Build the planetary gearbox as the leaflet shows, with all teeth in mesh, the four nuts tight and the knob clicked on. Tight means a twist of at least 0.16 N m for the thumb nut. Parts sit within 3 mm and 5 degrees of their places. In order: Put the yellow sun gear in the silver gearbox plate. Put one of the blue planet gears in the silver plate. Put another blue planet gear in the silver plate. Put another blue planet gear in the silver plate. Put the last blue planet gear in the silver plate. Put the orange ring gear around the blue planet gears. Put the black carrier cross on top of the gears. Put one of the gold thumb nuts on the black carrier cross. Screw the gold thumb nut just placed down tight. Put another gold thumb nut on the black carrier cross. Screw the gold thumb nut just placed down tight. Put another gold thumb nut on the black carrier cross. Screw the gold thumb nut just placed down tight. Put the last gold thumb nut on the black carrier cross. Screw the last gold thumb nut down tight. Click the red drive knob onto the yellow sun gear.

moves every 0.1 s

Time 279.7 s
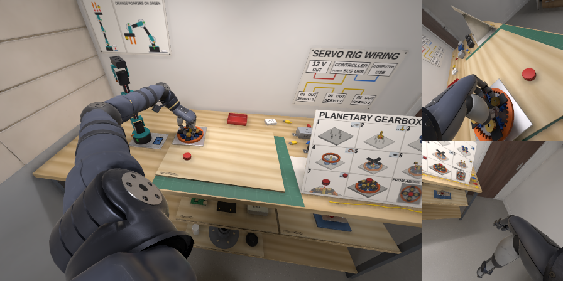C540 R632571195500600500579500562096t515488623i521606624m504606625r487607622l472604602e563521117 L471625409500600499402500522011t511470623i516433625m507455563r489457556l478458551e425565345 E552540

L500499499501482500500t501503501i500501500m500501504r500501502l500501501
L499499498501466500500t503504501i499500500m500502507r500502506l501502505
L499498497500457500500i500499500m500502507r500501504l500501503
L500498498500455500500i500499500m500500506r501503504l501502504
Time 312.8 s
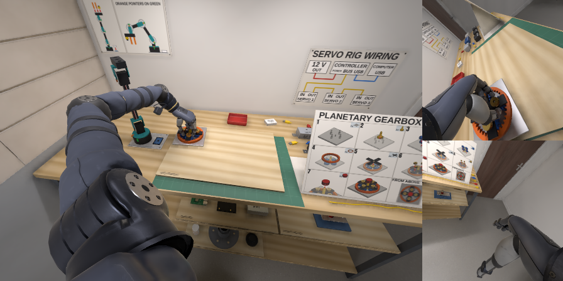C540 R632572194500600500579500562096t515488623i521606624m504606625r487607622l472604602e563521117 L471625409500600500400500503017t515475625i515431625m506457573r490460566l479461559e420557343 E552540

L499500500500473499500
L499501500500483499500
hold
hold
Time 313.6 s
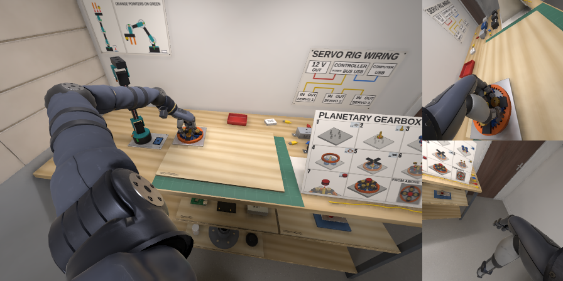C540 R632572194500600500579500562096t515488623i521606624m504606625r487607622l472604602e563521117 L471625409501600500403501478011t516471625i515434626m506457574r490460566l478461560e416549340 E552540

Lt499495500i500506500
Li500506500
Lt500499499i500502499
Lt501487496i502514495m500500499r500500498l500500499
L500502501499501501500t503473489i505527488m500500497r500500497l501500497
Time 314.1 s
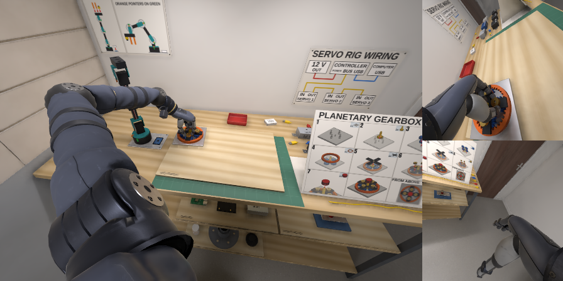C540 R632572194500600500579500562096t515488623i521606624m504606625r487607622l472604602e563521117 L471625409501600500403501477007t515469624i515437625m506457574r490460566l478461559e416549340 E552540

L500502501499510501500t504465484i507534483r500500497
L499502501499519500500m500500497r500500497l501499497
L499502501499524500500i507534483m500500497r500500497l501499497
L500502500500524500500m500500497r500500497
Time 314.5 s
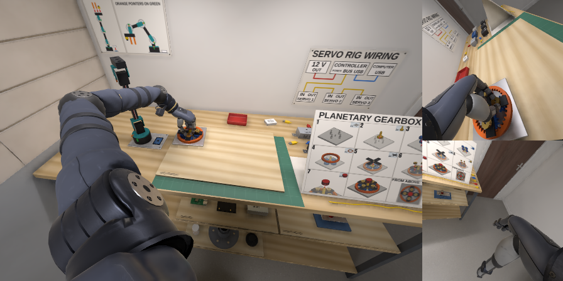C540 R632572194500600500579500562096t515488623i521606624m504606625r487607622l472604602e563521117 L471625409501600500400501500002t518466623i516440625m506456570r490460562l479460556e420557342 E552540

L500502499500516501500m500500497r500500497l500500498
hold
Lt497469485m500500497r500499497l500500498
hold
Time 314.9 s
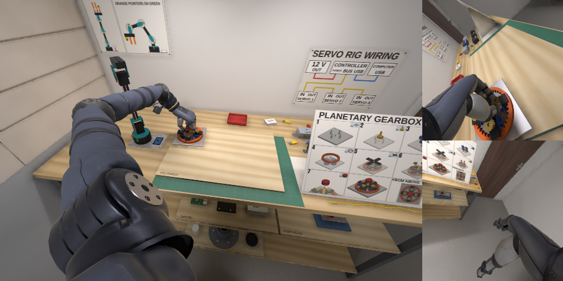C540 R632572194500600500579500562096t515488623i521606624m504606625r487607622l472604602e563521117 L471625410500600500401500513003t521466624i515439625m506456567r491460559l479460553e422561344 E552540

Lt496468485m500500497l500499498
hold
L500502499499502500500i507534482m500499498r499499499
L500502499499508500500
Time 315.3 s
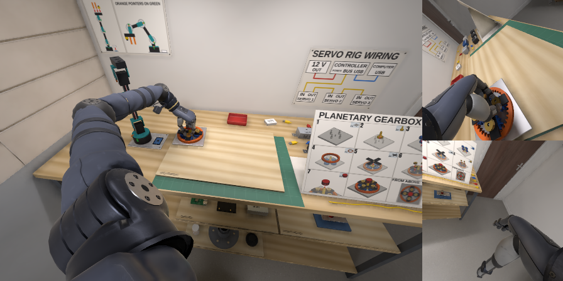C540 R632572194500600500579500562096t515488623i521606624m504606625r487607622l472604602e563521117 L471625410500600500401500514005t521467624i515438625m506456564r490459557l479459551e422562344 E552540

L500502500500514500500t495468485r499499499l500499499
L500502500500512500500
L500502499
Lt492468484i507535481r500499500
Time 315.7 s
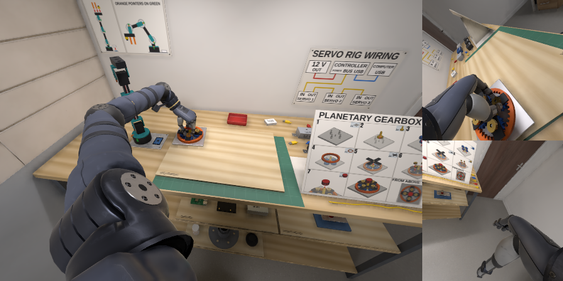C540 R632572194500600500579500562096t515488623i521606624m504606625r487607622l472604602e563521117 L471625410501600500404501526005t522467624i515438625m506455563r490458556l478458551e426566346 E552540

hold
Lt496476490i505528487
Lt497491497i502510497
Lt500501500i500499500r500501500
Lt499502500i499498500
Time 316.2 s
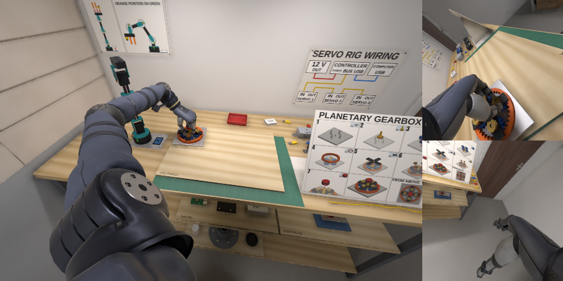C540 R632572194500600500579500562096t515488623i521606624m504606625r487607622l472604602e563521117 L471625410501600500404501527006t523467624i515436626m506455563r490458556l478458551e426566346 E552540

Lt499503500i500497500
Lt499504500i500497500
Lt496512500i500490499m500499503r500500503l501502502
Lt495510501i500492500m500501504r500501504l500502505
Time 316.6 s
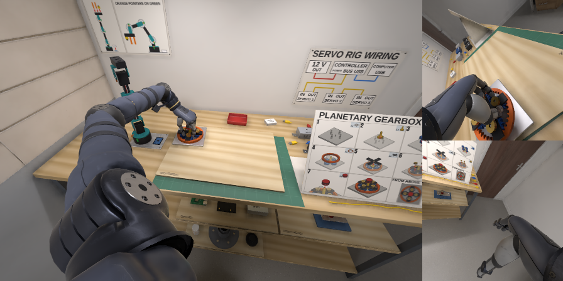C540 R632572194500600500579500562096t515488623i521606624m504606625r487607622l472604602e563521117 L471625409501600500404501527019t520476624i515429625m506455564r490459558l479460552e426566346 E552540

Lt495507501i500495500m500500506r500501507l500501504
Lt496503500m500500506l500501506
Lm500500506r500500504
Lm500500502r500500502l501501504
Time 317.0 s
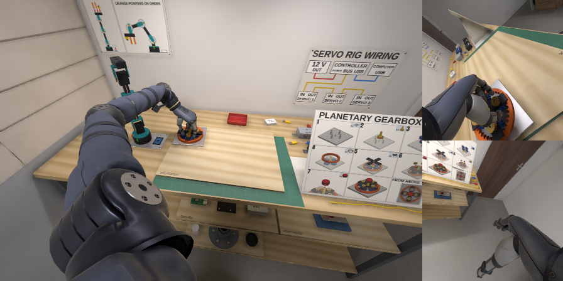C540 R632572194500600500579500562096t515488623i521606624m504606625r487607622l472604602e563521117 L471625409501600500404501527025t516481624i515426626m506456572r490460564l478461558e426566346 E552540

Lt499500500m500500502r500500502
Lm500500502r500500502
Lr500500502
hold
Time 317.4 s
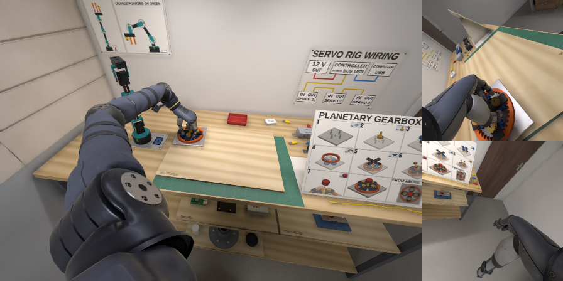C540 R632572194500600500579500562096t515488623i521606624m504606625r487607622l472604602e563521117 L472625410501600500404501527025t515481624i515426626m506456573r490460566l479461560e426566346 E552540

L500499500t500496500i500504500
L501491500t500492499i501509499r500500499l500499499
L501479500500499500500t502479495i503521494m500500497r500500497l500500498
L501468503502495500500t503468489i505531488l501500497
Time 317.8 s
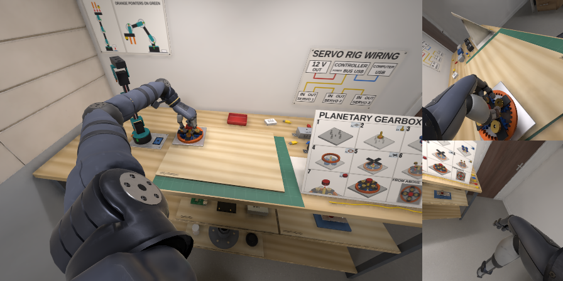C540 R632572194500600500579500562096t515488623i521606624m504606625r487607622l472604602e563521116 L472619409501600500403501526003t516467622i517441622m506456572r490460564l479461558e426565346 E552540

L500465508504489501500t500505501i499494501m500501501r500500501l500500501
L501476518507480501500i496482505
L503491528510474500500i494482505m500500503
L503503532511471500500i496494501
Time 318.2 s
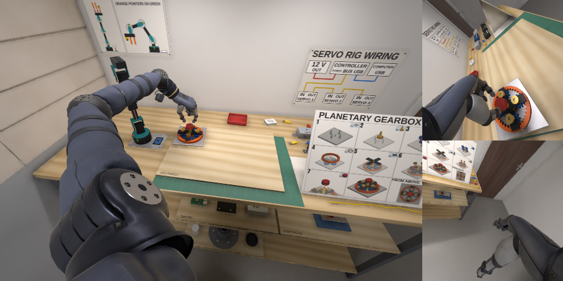C540 R632572194500600500579500562096t515488623i521606624m504606625r487607622l472604602e563521117 L473611419498599511400498496017t516475624i516430625m506457574r490460566l479461560e421558344 E552540

L503510531511472500500
L502522520508480500500
L501532508505489500500
L500531502
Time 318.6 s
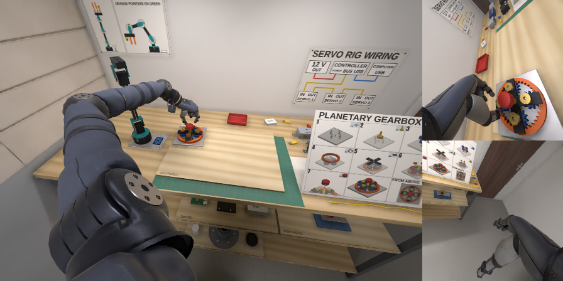C540 R632572194500600500579500562096t515488623i521606624m504606625r487607622l472604602e563521117 L473621426494598519404500471019t516477624i515430625m506456574r490460566l479461560e420557343 E552540

L500522501
L500512500
hold
hold
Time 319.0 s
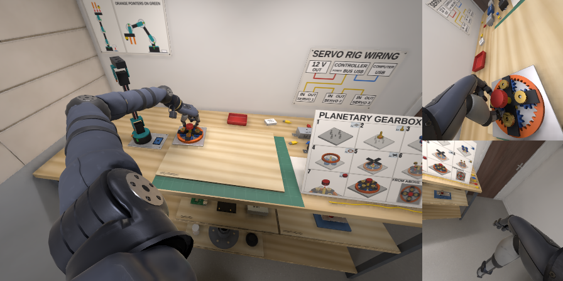C540 R632572194500600500579500562096t515488623i521606624m504606625r487607622l472604602e563521117 L473625426494598520404500471019t516477624i515430625m506456574r490460566l479461560e420558343 E552540

hold
L501499501t499496500i500504500
L501499502i500505500
L501499501t500496500
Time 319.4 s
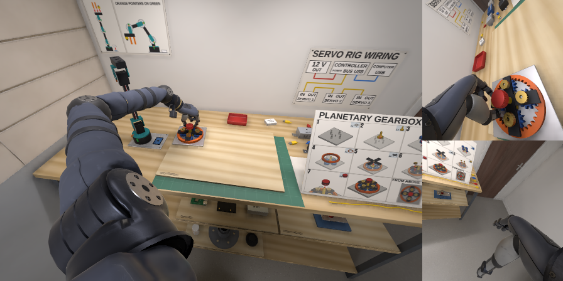C540 R632572194500600500579500562096t515488623i521606624m504606625r487607622l472604602e563521117 L473625426494598520404500471014t515473624i515433625m506456574r490460566l479461560e421559343 E552540

Lt500496500i500505500
Li500505500
Lt500497500i500505500
Lt500496500i500501500
L500500500500501500500t501489497i502513496m500500499r500500499l500500499
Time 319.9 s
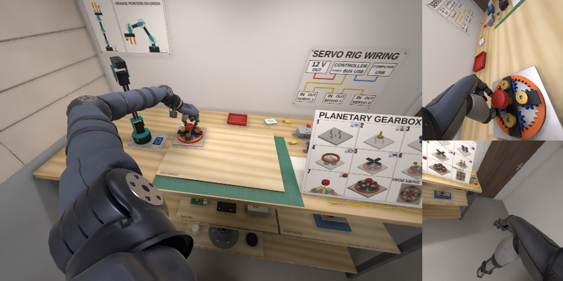C540 R632572194500600500579500562096t515488623i521606624m504606625r487607622l472604602e563521117 L473625426494598520404500471009t515471624i515437626m506456574r490460566l479461560e421559343 E552540

L499499500500510499500t503476491i505525489m500500497r500500497l501500497
L499499501500519499500t504466484i507535482
L499500501500524500500t503468485m500500497r500500497l501499497
L499499502500523500500t502467485m500500497r500500497l501500497
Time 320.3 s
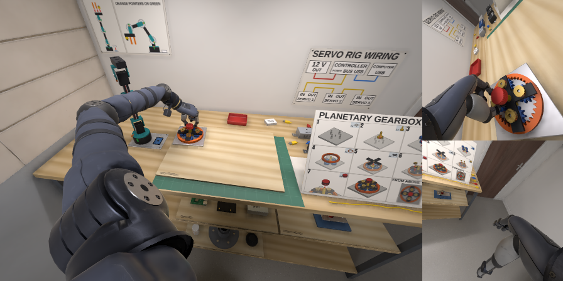C540 R632572195500600500579500562096t515488623i521606624m504606625r487607622l472604602e563521117 L474625426499598520400500493005t517468624i518440625m506456571r490460563l479461557e425564346 E552540

L498499504500515500500m500500497l500500498
Li505529484m500500497r500500497l500500498
Lm500500497r500500497l500500498
Lt499472486m500500497l500499498
